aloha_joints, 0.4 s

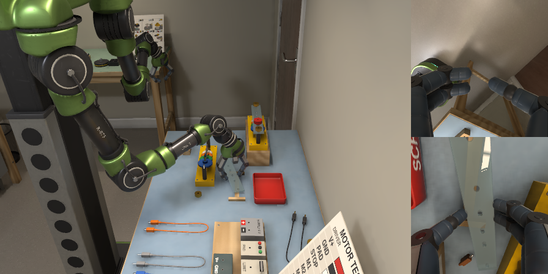R joints -43 11 90 -19 -67 -148, 477 104 20, -2 0 -100, -97 -23 2, 36, tips 0 -26 145, 12 27 146, -12 27 147. L joints 95 22 94 35 -95 127, 100 759 142, 0 0 -100, 85 53 0, 22, tips 0 20 130, 12 -19 130, -12 -19 131. Torso joints 596. Base. Camera 499 -1005 851, -9 85 -51, 100 7 -5
[1.653, 0.392, 1.645, 0.612, -1.653, 2.220, 0.17, 0.000, 0.020, 0.130, 0.012, -0.019, 0.130, -0.012, -0.019, 0.131, -0.746, 0.191, 1.570, -0.336, -1.166, -2.590, 0.28, 0.000, -0.026, 0.145, 0.012, 0.027, 0.146, -0.012, 0.027, 0.147, 0.596, 0.000, 0.000, 0.000]

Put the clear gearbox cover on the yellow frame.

[1.653, 0.392, 1.645, 0.612, -1.654, 2.220, 0.18, 0.000, 0.020, 0.130, 0.012, -0.019, 0.130, -0.012, -0.019, 0.131, -0.737, 0.187, 1.579, -0.335, -1.172, -2.592, 0.16, 0.000, -0.018, 0.143, 0.012, 0.020, 0.145, -0.012, 0.021, 0.145, 0.596, 0.000, 0.000, 0.000]
